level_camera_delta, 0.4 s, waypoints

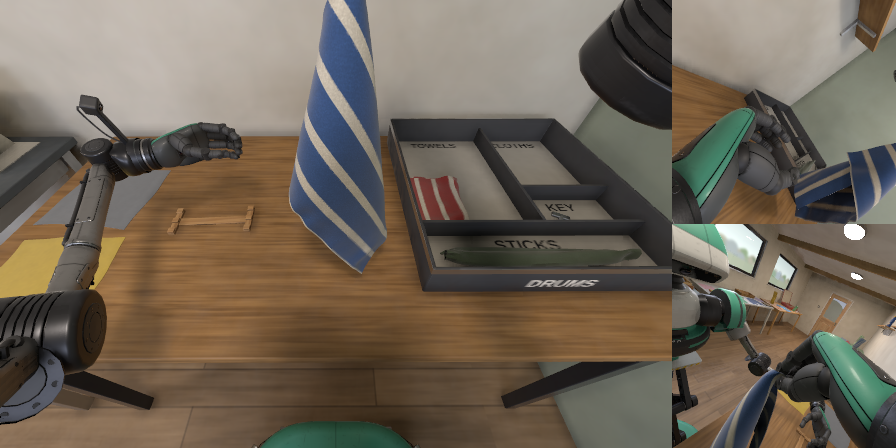R 7 31 345, -29 84 -45, -77 -49 -42, 0, tips 14 43 124, 22 50 126, 3 47 125, -13 47 122, -28 49 110. L -210 282 453, 93 0 -37, -37 0 -93, 37, tips 15 -21 124, 21 -73 125, 4 -73 125, -12 -73 121, -28 -74 109. Base. Head 0 43. Camera 532, 0 74 67, 100 0 0

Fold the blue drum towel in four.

R500501501500501500500t504521491i497487495m502494497r500500500l500501500 L499500500500499501501t500500500i499499499m501499499r500500500l499501500 B500500500
